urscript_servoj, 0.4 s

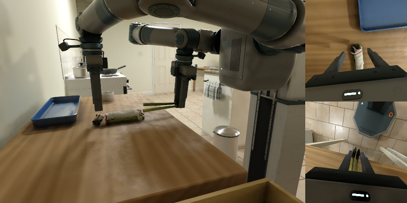R joints 97 3 -96 128 -84 91 -69, 350 16 41, 3 -18 -98, -23 96 -19, 35. L joints 100 24 -101 85 100 -84 -105, 670 109 76, 0 0 -100, 26 -97 0, 90. Torso joints 664. Base. Camera 539 742 235, -10 -96 -24, -99 11 -2
servoj([1.6964, 0.0568, -1.6812, 2.2365, -1.4652, 1.5856, -1.2065]) # right
rq_move(186) # right
servoj([1.7486, 0.4170, -1.7549, 1.4883, 1.7415, -1.4702, -1.8356]) # left
rq_move(75) # left
set_torso([0.664])
set_base([0.000, 0.000, 0.0000])

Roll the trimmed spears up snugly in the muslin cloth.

servoj([1.7018, 0.1529, -1.6619, 2.3009, -1.4689, 1.5757, -1.2366]) # right
rq_move(190) # right
